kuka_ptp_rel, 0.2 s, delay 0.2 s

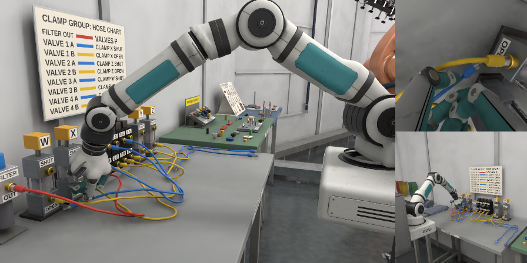R joints -24 49 76 -22 38 74, 748 250 49, 39 -8 -92, 75 -56 36, 23, tips 0 -16 146, -20 6 93, 16 22 147, -9 13 147, 12 4 124. Torso joints 670. Base. Camera 159 806 393, 40 -89 -22, -91 -41 1

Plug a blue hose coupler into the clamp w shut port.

PTP_REL {A1 0.18, A2 0.56, A3 -0.02, A4 -0.24, A5 -0.98, A6 -0.08}
GRIP(23.2)
